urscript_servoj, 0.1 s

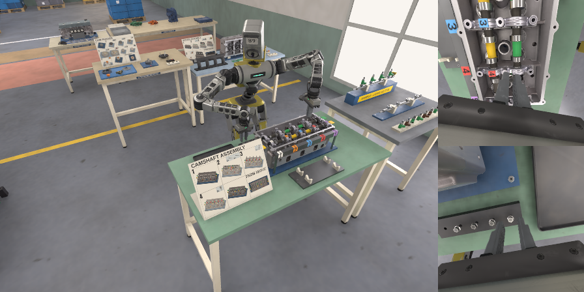R joints 71 58 -84 113 -103 85 -132, 395 -240 61, 0 0 -100, 12 -99 0, 24. L joints 120 18 -126 69 -54 79 119, 537 129 238, 0 0 -100, -98 18 0, 9. Torso joints 412. Base. Camera 1554 -848 1042, -73 27 -62, 37 93 -3
servoj([1.2378, 1.0141, -1.4590, 1.9799, -1.8013, 1.4808, -2.2962]) # right
rq_move(198) # right
servoj([2.0963, 0.3058, -2.1909, 1.2103, -0.9405, 1.3830, 2.0694]) # left
rq_move(235) # left
set_torso([0.412])
set_base([0.000, 0.000, 0.0000])

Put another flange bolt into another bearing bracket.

servoj([1.2381, 1.0156, -1.4586, 1.9809, -1.8005, 1.4811, -2.2967]) # right
servoj([2.0802, 0.3128, -2.1932, 1.1710, -0.9471, 1.3948, 2.3113]) # left
rq_move(255) # left
set_base([0.000, 0.000, 0.0004])
